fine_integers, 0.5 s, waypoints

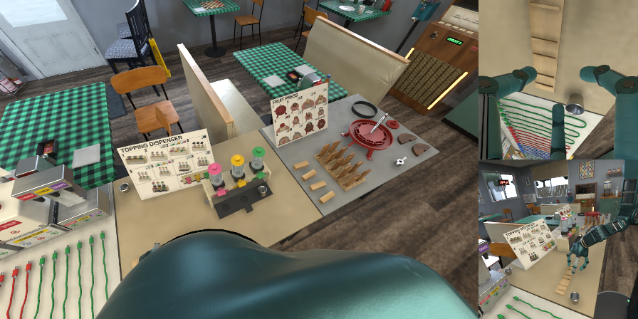R 304 238 98, 23 22 -95, -91 39 -13, 63, tips 0 -40 152, 34 20 152, -34 20 152. Base. Head -25 55. Camera 95 -30 923, 52 -24 -82, -42 -91 0
30402,23770,9799,-15795,23392,825,6266,0,-3972,15246,3442,1987,15235,-3414,1971,15226,0,0,0,-4376,9589

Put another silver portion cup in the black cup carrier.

25592,34860,8167,-19773,19465,1681,6271,0,-3995,15251,3465,1985,15233,-3368,1987,15279,-7,0,-1,-4378,9590
